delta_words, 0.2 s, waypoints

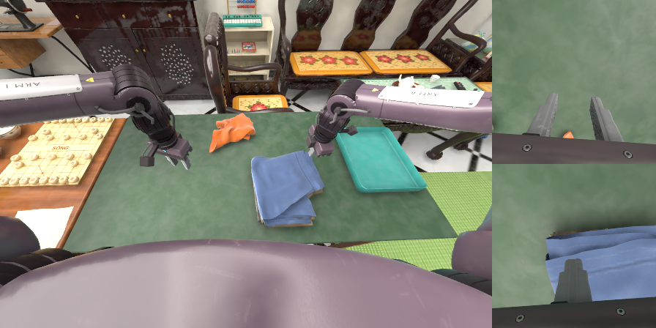R 269 542 394, 5 99 13, 13 12 -98, 0. L -225 480 303, 0 100 0, -96 0 29, 40. Base. Head 2 58. Camera 1413, 0 85 53, 100 0 0

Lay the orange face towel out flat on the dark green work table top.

R right 1 near 1 tipaway 0 open 1 L right 2 near 1 B501504500 E500500
